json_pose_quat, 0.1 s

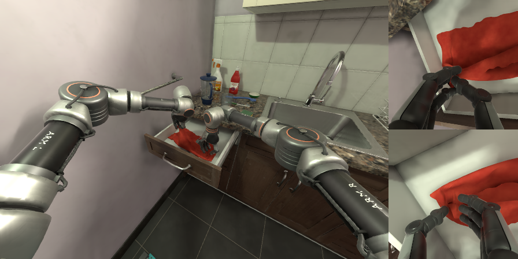R 670 16 84, 2 2 -100, 63 78 3, 18, tips 0 -18 143, 23 18 146, 0 18 146, -23 19 146. L 757 207 180, 31 21 -93, -68 -63 -37, 0, tips 0 5 144, 23 6 144, 0 -11 149, -23 5 144. Base. Head 9 36. Camera 136 14 623, 80 13 -59, 16 -99 0
{"right": {"position": [0.670, 0.016, 0.084], "rotation": [0.007, 0.333, 0.943, 0.011], "gripper": 0.018, "thumb": [0.000, -0.018, 0.143], "index": [0.023, 0.018, 0.146], "middle": [0.000, 0.018, 0.146], "ring": [-0.023, 0.019, 0.146]}, "left": {"position": [0.757, 0.207, 0.180], "rotation": [0.161, -0.897, 0.398, -0.104], "gripper": 0.000, "thumb": [0.000, 0.005, 0.144], "index": [0.023, 0.006, 0.144], "middle": [0.000, -0.011, 0.149], "ring": [-0.023, 0.005, 0.144]}, "base": [0.000, 0.000, 0.000], "head": [0.165, 0.633]}

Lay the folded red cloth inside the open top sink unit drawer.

{"right": {"position": [0.668, 0.016, 0.083], "rotation": [0.004, 0.327, 0.945, 0.010], "gripper": 0.026, "thumb": [0.000, -0.023, 0.144], "index": [0.023, 0.021, 0.146], "middle": [0.000, 0.020, 0.147], "ring": [-0.023, 0.020, 0.146]}, "left": {"thumb": [0.000, -0.005, 0.139], "middle": [0.000, 0.004, 0.143], "ring": [-0.023, 0.006, 0.143]}}
